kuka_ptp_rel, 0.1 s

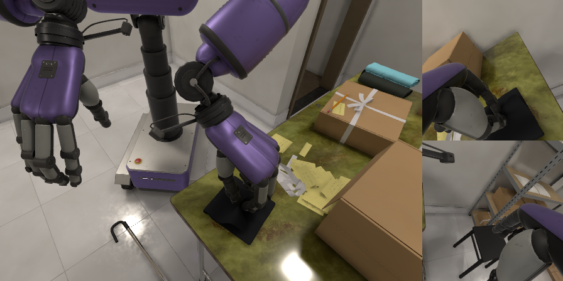R joints 101 15 -99 103 -123 82 -86, 751 36 914, 0 0 -100, 100 0 0, 168, tips 26 -19 216, 37 182 218, 7 183 219, -22 184 213, -49 181 180. L joints -65 146 44 104 65 -79 135, 797 444 799, 3 6 -100, -49 -87 -7, 0, tips 37 -70 217, 38 -99 216, 10 -76 130, -17 -71 117, -37 -68 105. Torso joints 398. Camera 1140 380 1355, -71 -5 -71, -9 100 1

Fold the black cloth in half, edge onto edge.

L: GRIP(5.9)
L: SET_index({index_x 0.0, index_y 1.0, index_z 0.0})
